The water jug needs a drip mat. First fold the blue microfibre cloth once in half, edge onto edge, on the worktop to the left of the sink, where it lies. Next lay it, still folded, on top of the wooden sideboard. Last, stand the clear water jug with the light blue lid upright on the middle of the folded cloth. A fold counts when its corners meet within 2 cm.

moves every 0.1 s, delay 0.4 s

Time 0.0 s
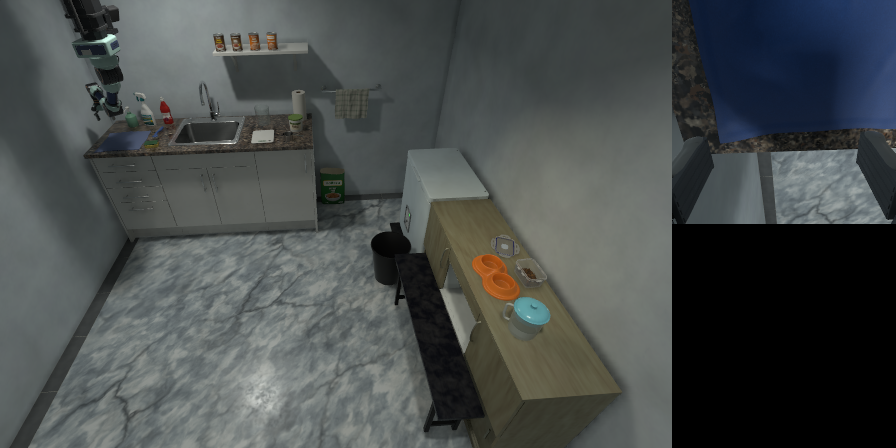C540 R071773887500600500600500506096e125730834

hold
R500498500
R500491500e500491500
R500482500e500482500
R500475500e500477500
R500474500e500477501
R500475500e499477501
R500477500e500478500
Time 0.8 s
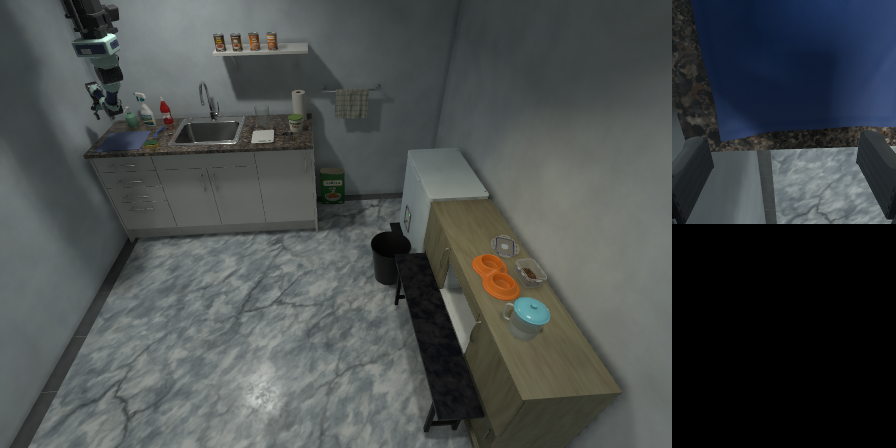C540 R071769887500600500600500506096e125727834

R500479500e500478500
R500483500e501479499
R500490500e501484499
hold
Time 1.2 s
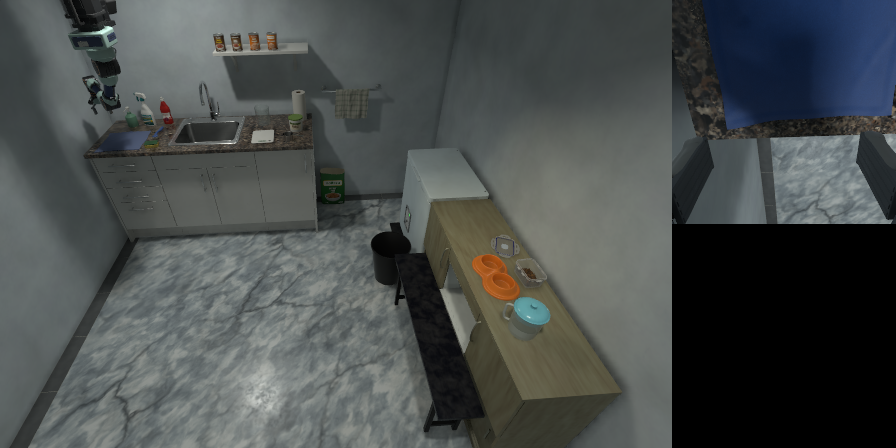C540 R071758887500600500600500506096e125717835

hold
hold
hold
R500500499500501500460
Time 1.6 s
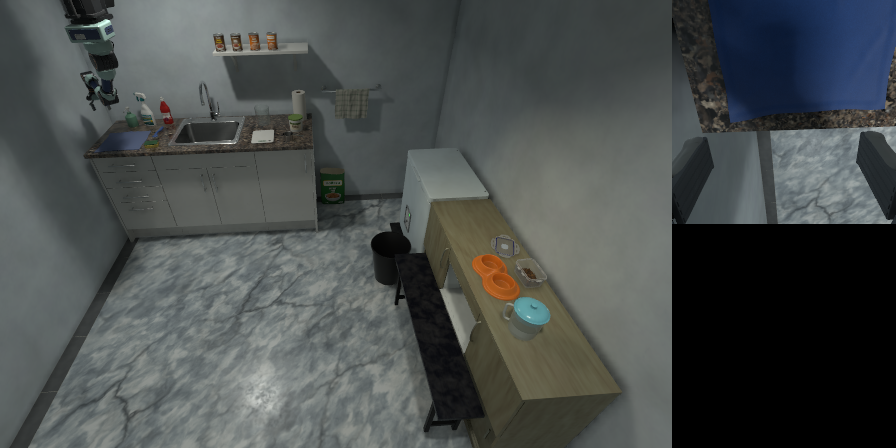C540 R071754887500600500600500506096e125711834

R502506490500504500460
R504512479500507500460
R506519468500511500463
R506522463500513500500
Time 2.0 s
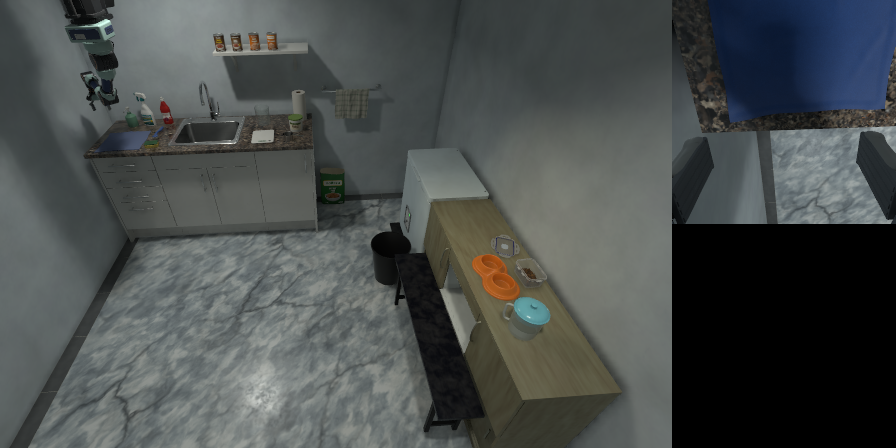C540 R071754887500600500600500506094e125711834

R507524460500515500500
R507525458500515500500
R507525458499515500500
R508526456499516500500
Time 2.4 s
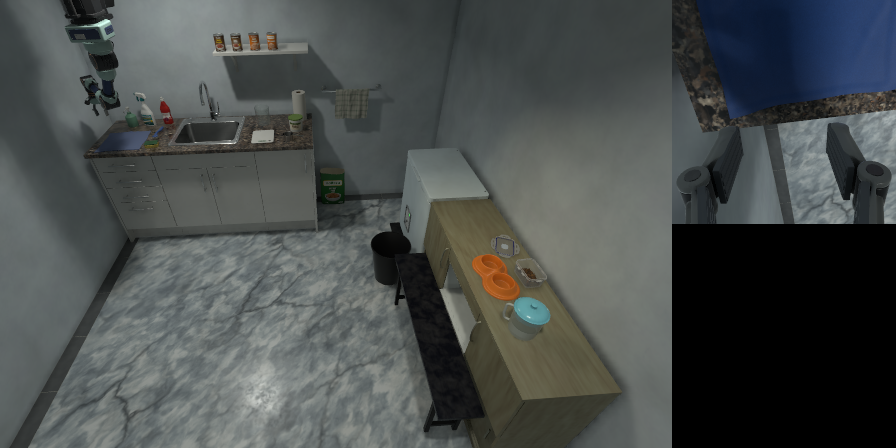C540 R073761876500600500600500492049e130718826

R508526457500516500500
R508526457500516500500
R508525458499515500500
R507524460499514500500
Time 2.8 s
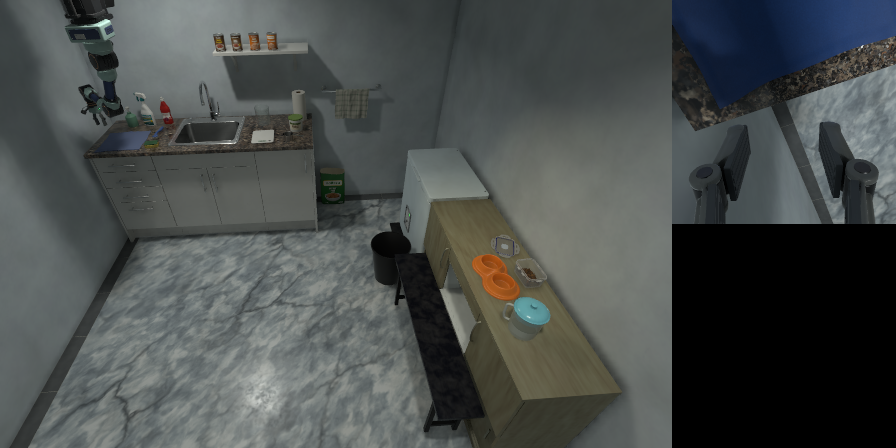C540 R076771858500600500595500470049e137725814

R506521465500513501500
R505517472500511501500
R504510483
R501504494499502500500
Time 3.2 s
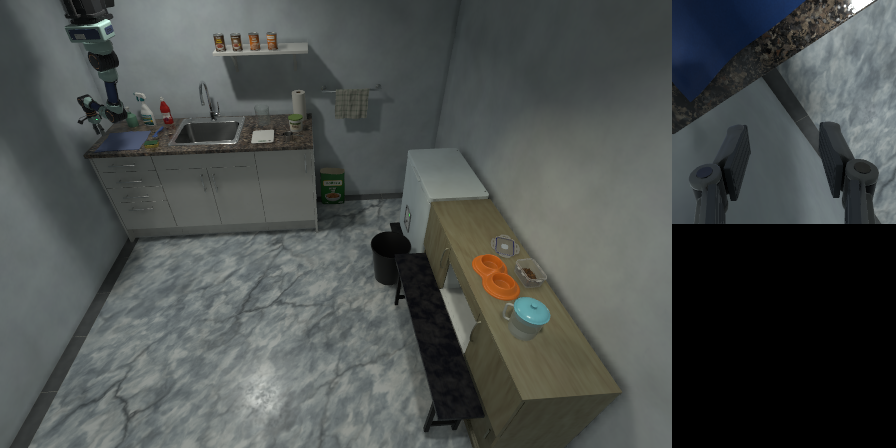C540 R079783839501600500585500448049e146729805

hold
hold
hold
B505498506
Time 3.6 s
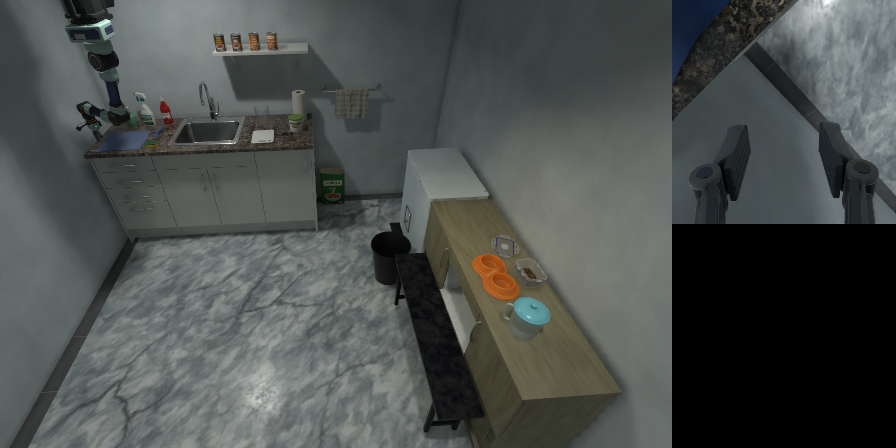C540 R080786833500600500581500441049e150730801

B513496517
B523493530
B532490542
B540487552
B547486561
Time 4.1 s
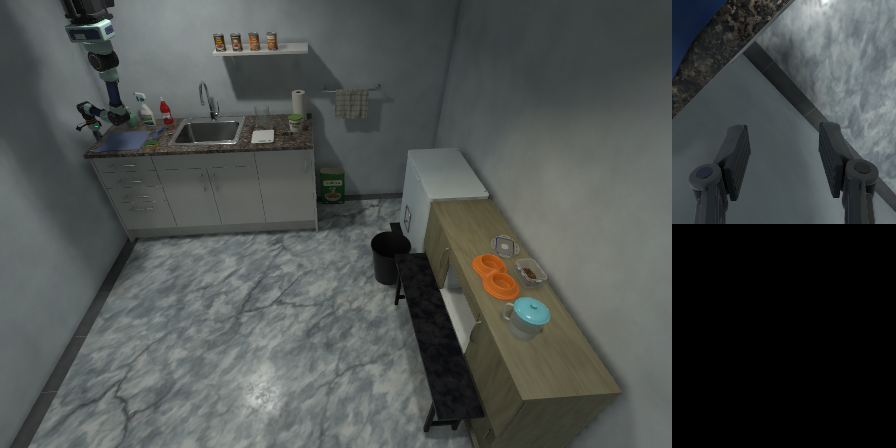C540 R080786833500600500581500442049e150730803

B554485570
B559484576
B563483581
B563483581
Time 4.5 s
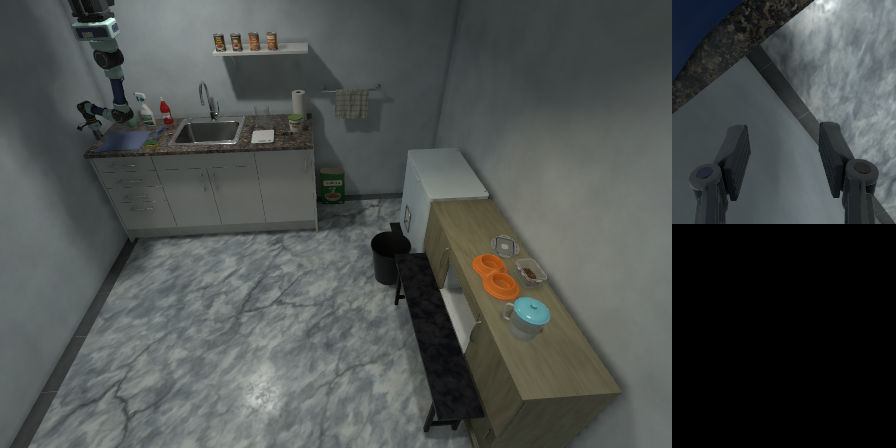C540 R079786836500600500588500453049e153730817

B562483580
B561483579
B557484574
B553485569
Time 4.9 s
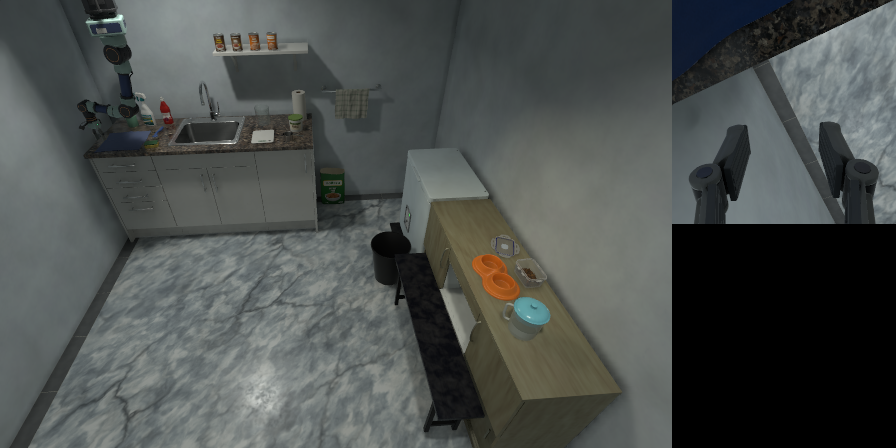C540 R076786841500600500596500473049e152730839

B546487560
B539488552
B530491540
B521493527
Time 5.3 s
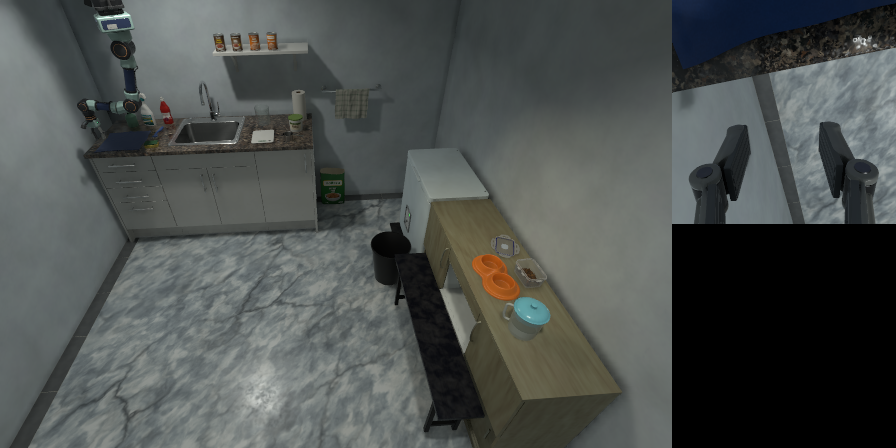C540 R072786846500600500600500495049e147730859

B512496515
hold
hold
hold
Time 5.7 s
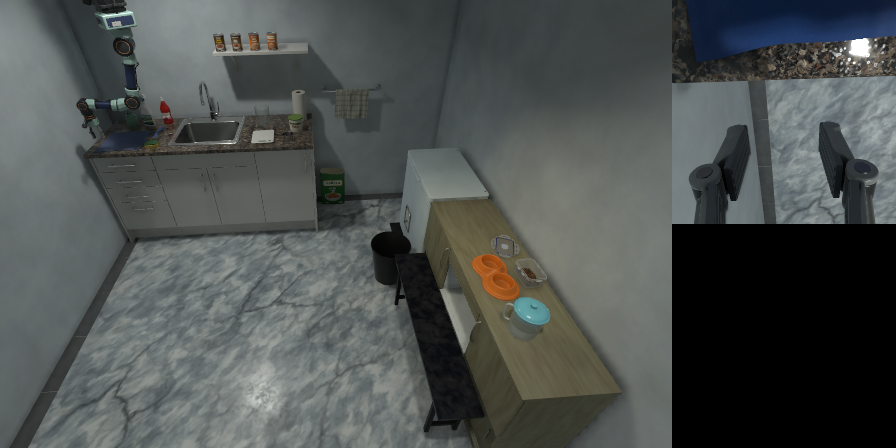C540 R070786848500600500600500509049e142730870

hold
hold
R492508504
R483516508
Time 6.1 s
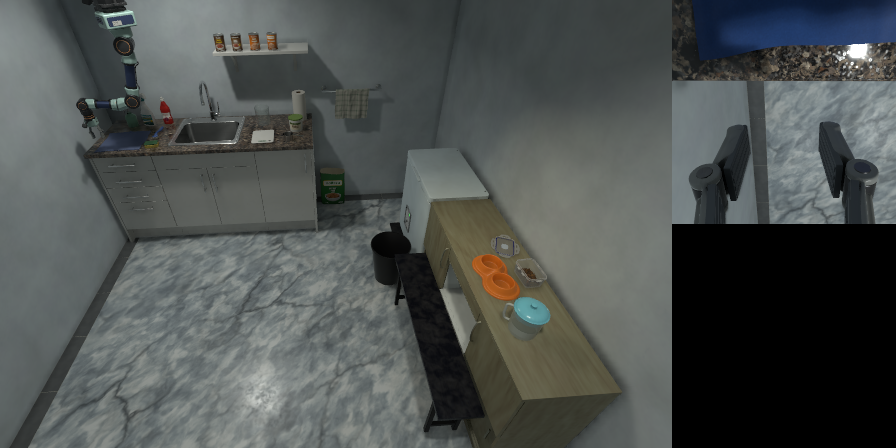C540 R069786848500600500599500510049e142730871

R474522511
R471525512
R467529515
R467530515
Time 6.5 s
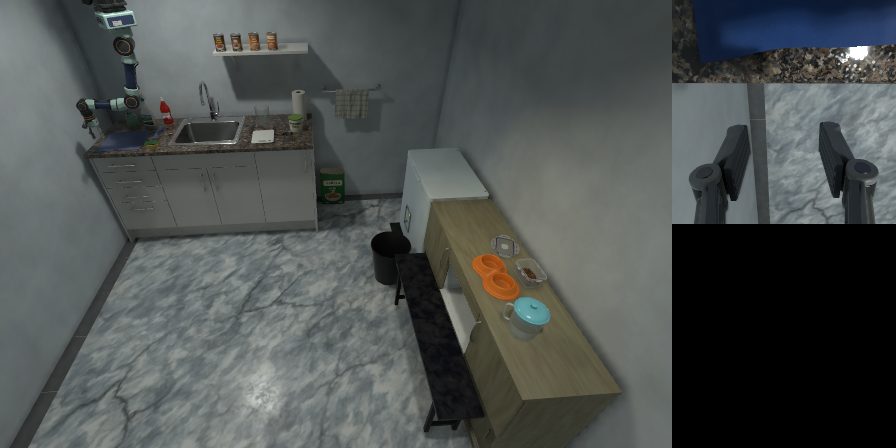C540 R066790850501600500599499510049e139730871

R471531512
R477533509
R488531506
R495527503
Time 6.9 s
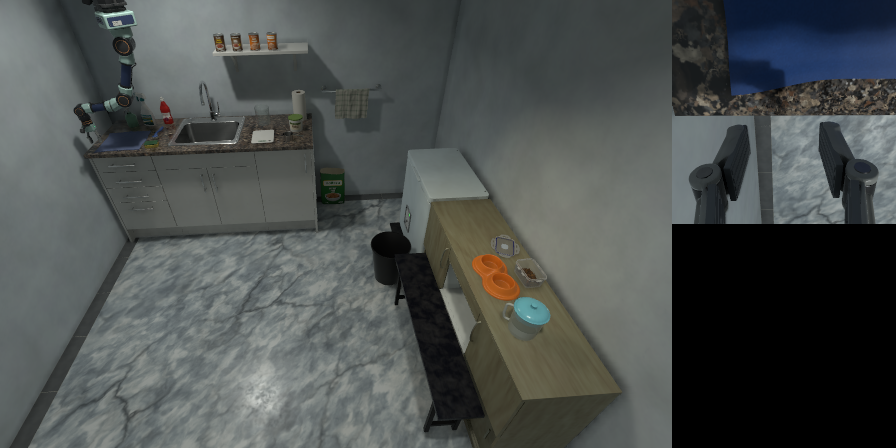C540 R054801855501600500599499510049e126726870

R499520500
R499514499
R500508500
R500503500500500501500
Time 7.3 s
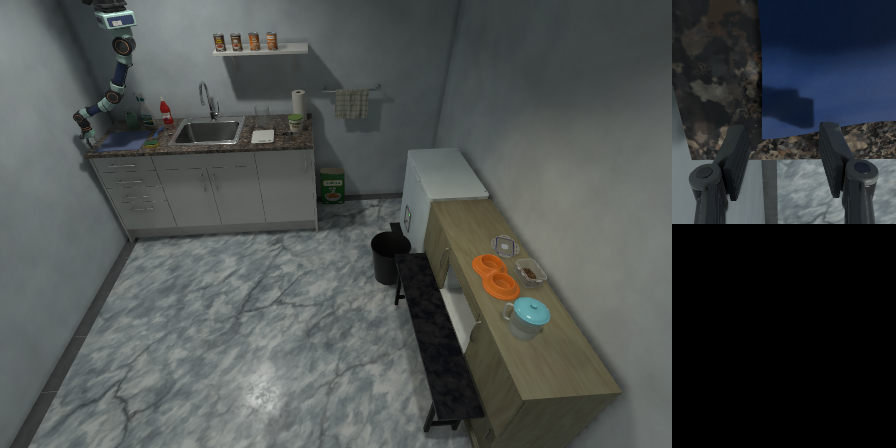C540 R048814858501600500599499510049e113719869

hold
hold
R500502500
R500504500
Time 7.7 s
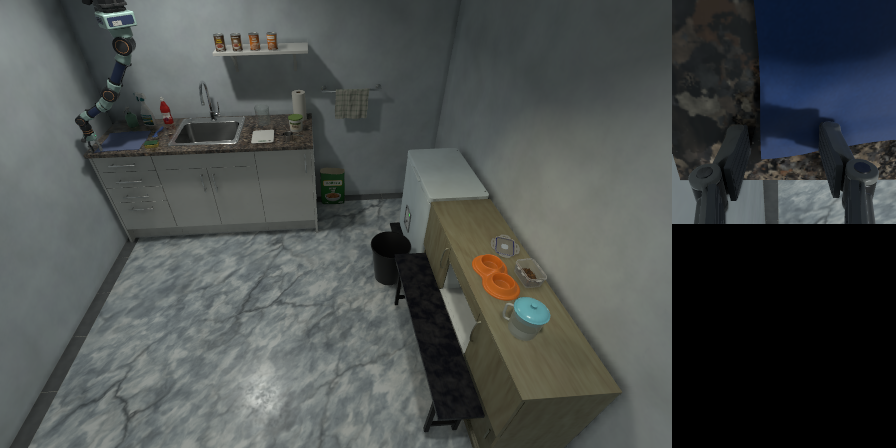C540 R047818858500600500599500510049e110717869

hold
hold
R501503500
hold
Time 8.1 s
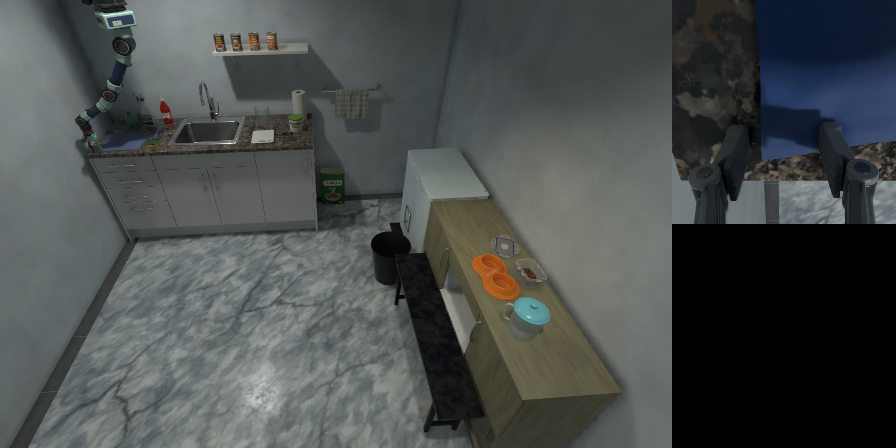C540 R047818858500600500599500510050e110717868

R502503500500500501460
R506503501500500501460
R511502501500500501460
R514503502500500501490
R513503502500500501490
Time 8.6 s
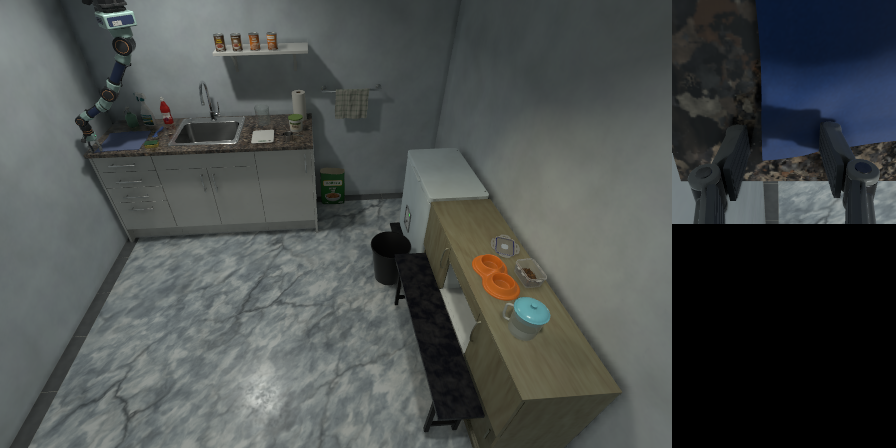C540 R047818858501600500599499510050e109717868

R509503501500500501493
R506503501500500500491
R502503500500500500493
R502503500
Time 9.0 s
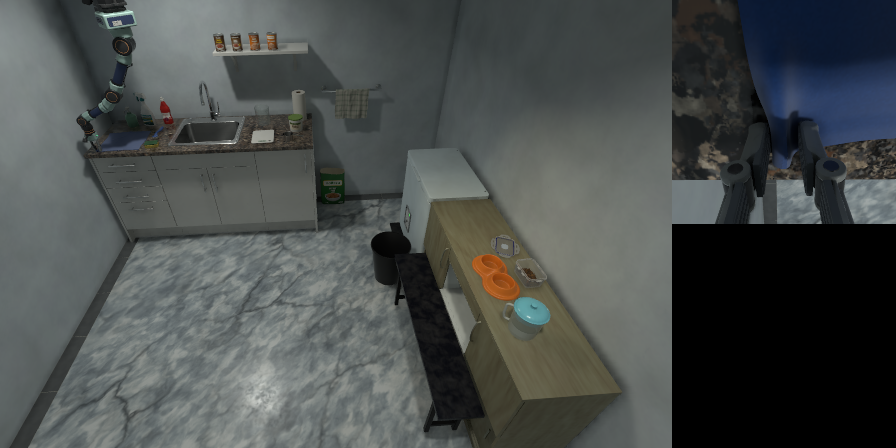C540 R051818859500600500599500510015e117721870

hold
hold
hold
R509495501
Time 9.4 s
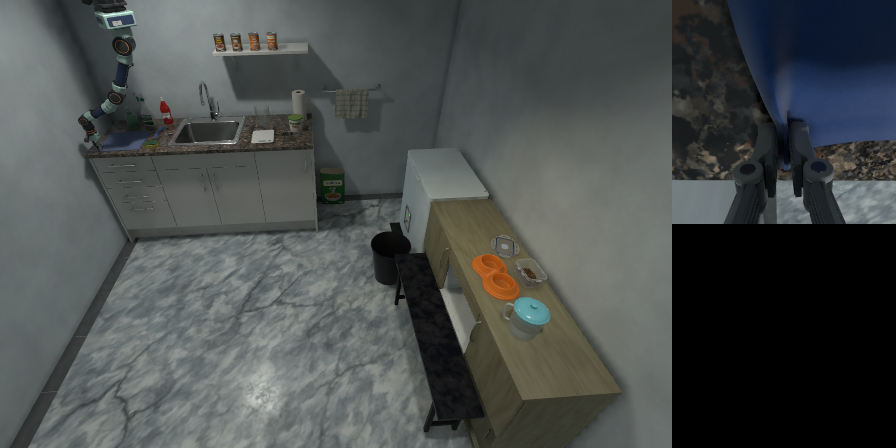C540 R052818859500600500599500510006e118722870

R516485502500500500490
R525477503
R528472503
R534474504
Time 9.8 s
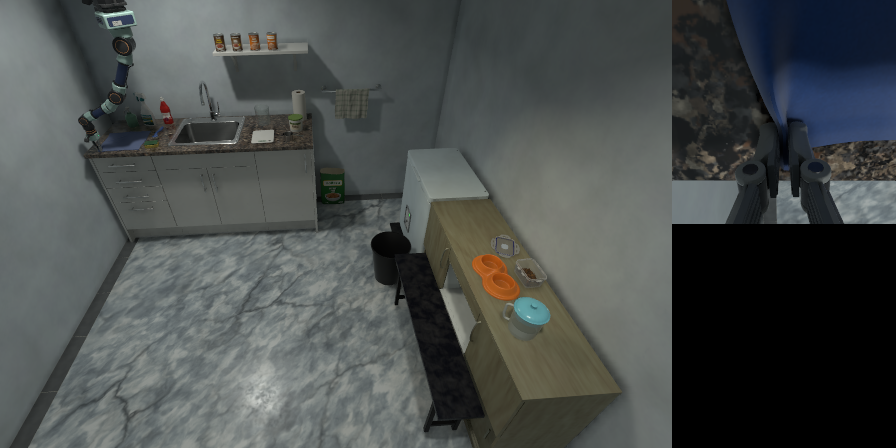C540 R053817859500600500599500510005e120723870

R537477505
R541481505
R544484505
R544491505
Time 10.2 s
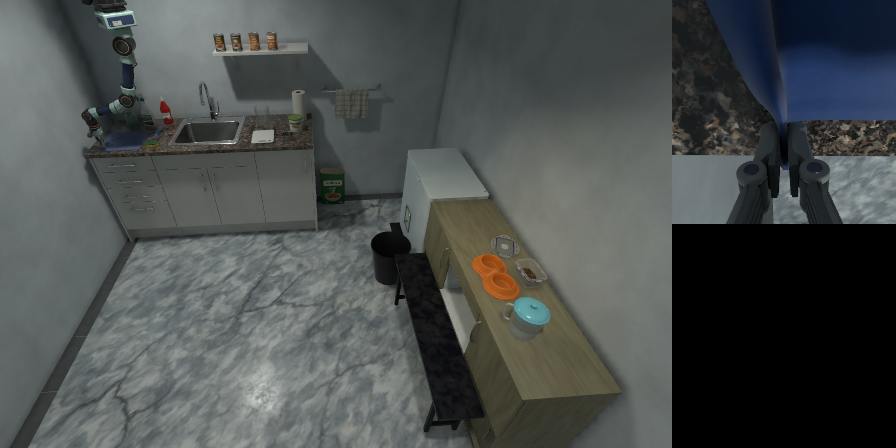C540 R064807860499600500599501510004e138730873

R546497506
R546506506
R543513505
R540517505
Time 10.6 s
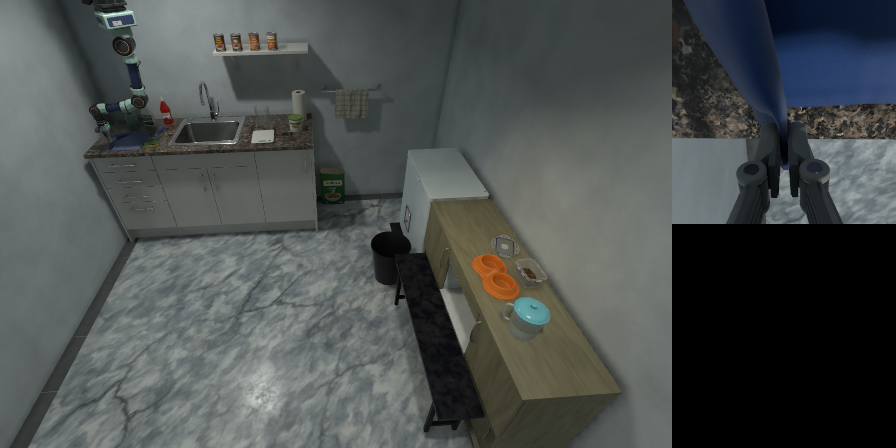C540 R084800862500600500599500510004e156732876

R536517504
R528514503
R523511502
R513506502
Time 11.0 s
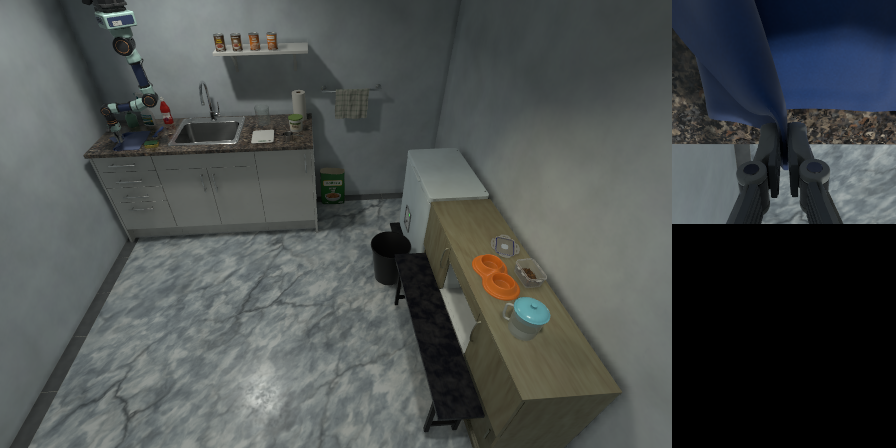C540 R101805864500600501599500510004e173731880

hold
hold
hold
hold
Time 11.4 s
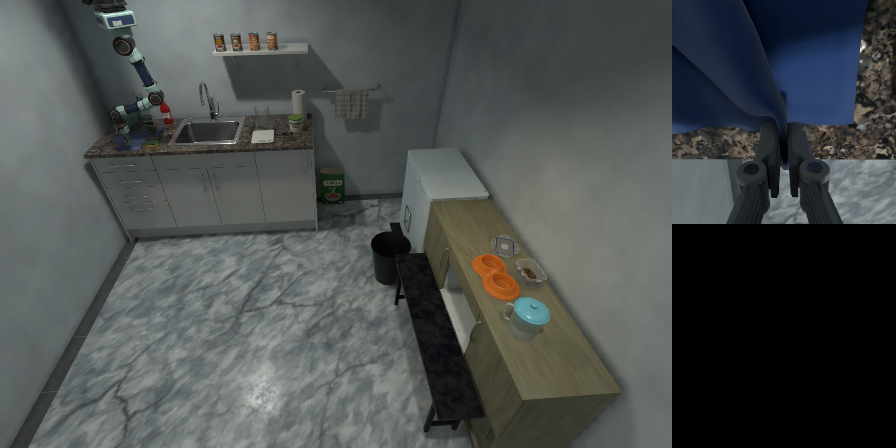C540 R109809865500600501599500510004e180729882

R503504501
R507509502
R511512502
R511512502
R510511502
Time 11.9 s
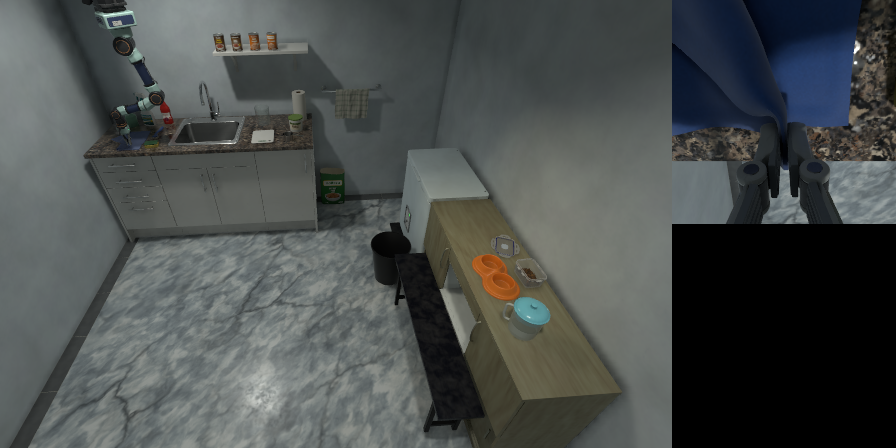C540 R109809865500600500599500510004e180729882

R507508502
R504505501
hold
hold
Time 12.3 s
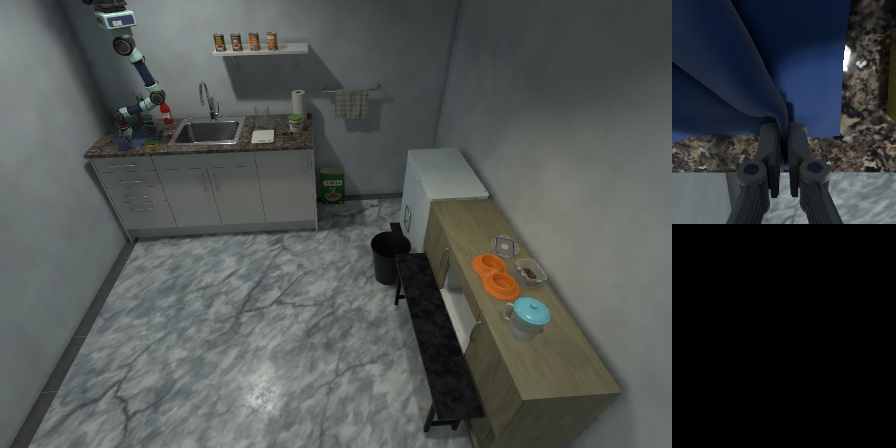C540 R113813866500600501599500510004e183728883

hold
R500499500500500500540
R500498500500500500540
R500497500500500500540
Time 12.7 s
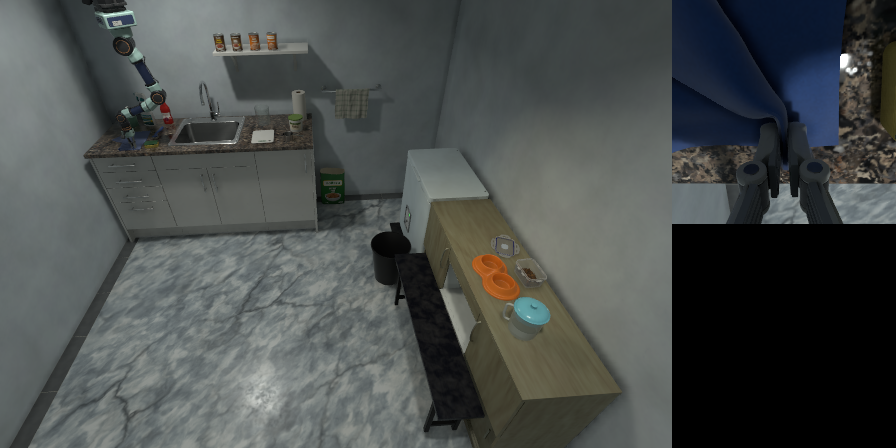C540 R114815866500600500599500510004e183728883

R500495500500500500533
R500487500
R499479500
R494473503500497500500
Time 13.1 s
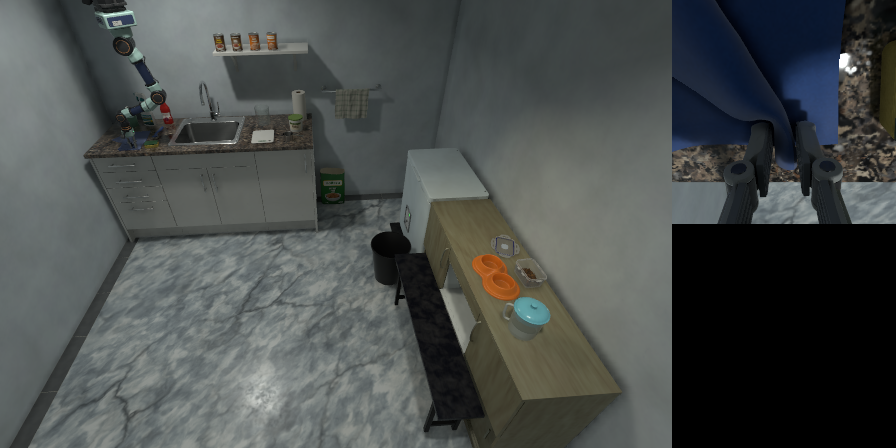C540 R114815866500600500599500510029e183728883

R488473506500494500500
R478480510500488500500
R469488514500483500500
R465493516500482500500
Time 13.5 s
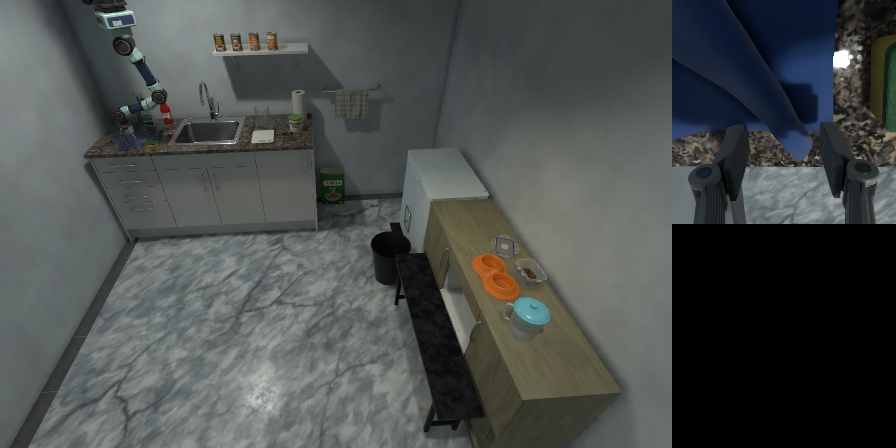C540 R113805867500600500599500513050e185728883

R463494517500481500500
R463494517501481500500
R463494517501481500500
R464494517501481500500
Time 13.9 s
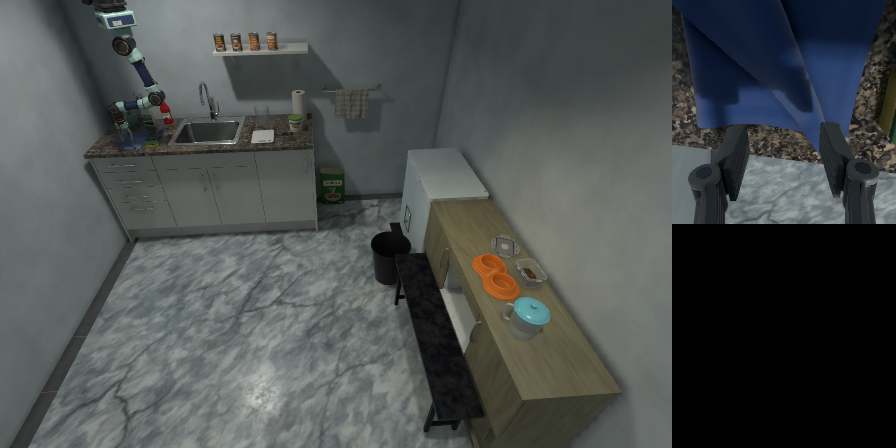C540 R103801872500600499595501532050e178730878

R465494517501481500500
R463494517501481500500
R463494517500481500500
R464494517500481500500
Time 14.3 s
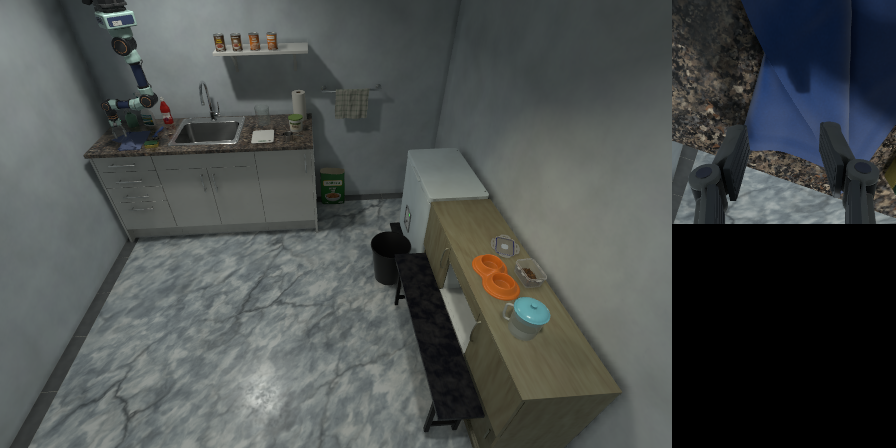C540 R088799879500600500583500556050e164732876

R464494517500481500500
R466494515501482500500
R467494515501483501500
R472495513500485501500
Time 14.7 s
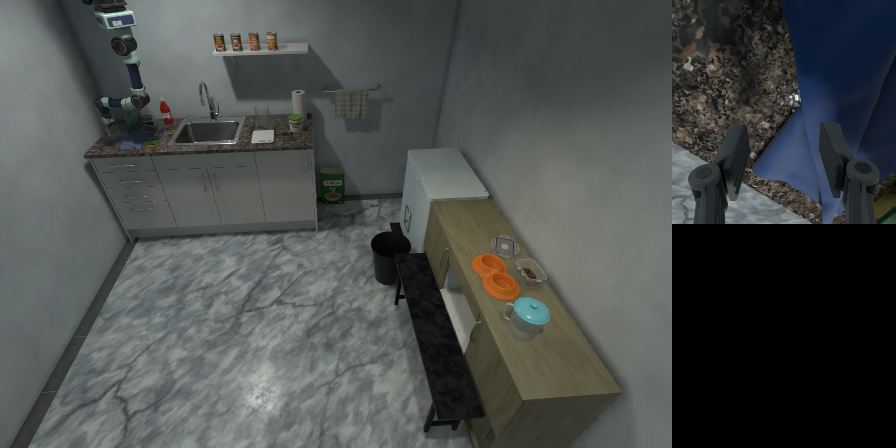C540 R073796886500600499564500577050e148731878

R479496510500489500500
R488498505500494500500
hold
hold
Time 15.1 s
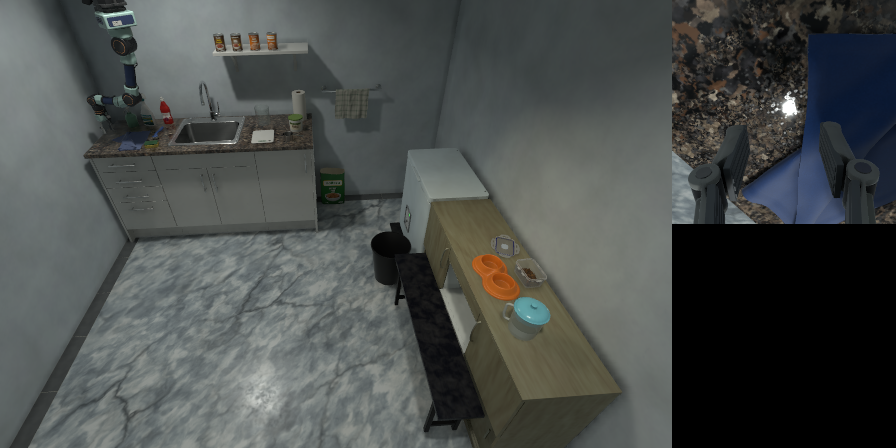C540 R058794893500600500541500591050e135729880

hold
R501508507500502500500
R502517515500505500500
R502525521500508500500
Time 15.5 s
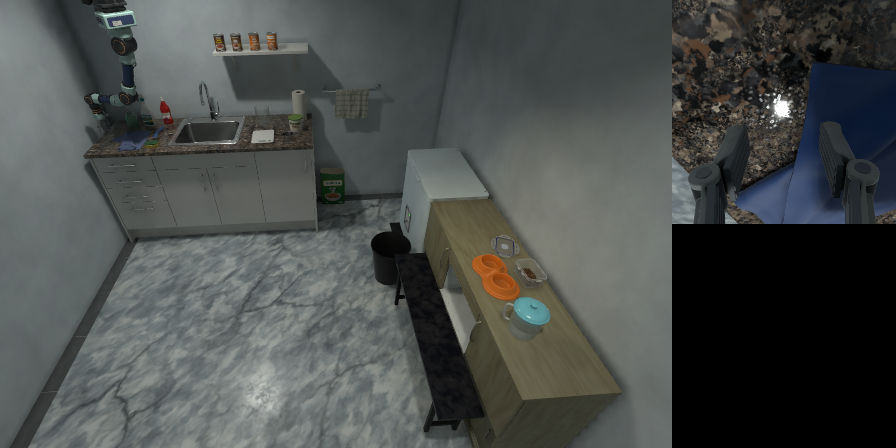C540 R056793894500600500538500592050e131728881

R502529522501509500500
R502532520501508501500
R502533515500506501500
R501530508
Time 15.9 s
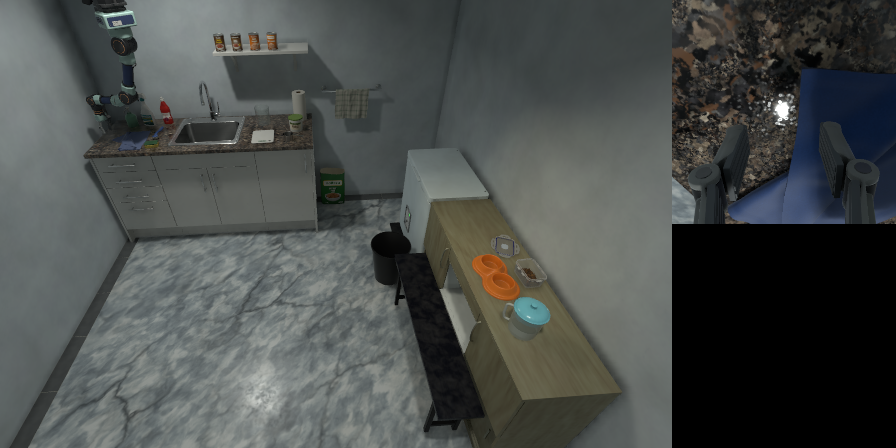C540 R057800899500600499544500590050e130727883

R500525503
R500519500
R500514500
R500506500
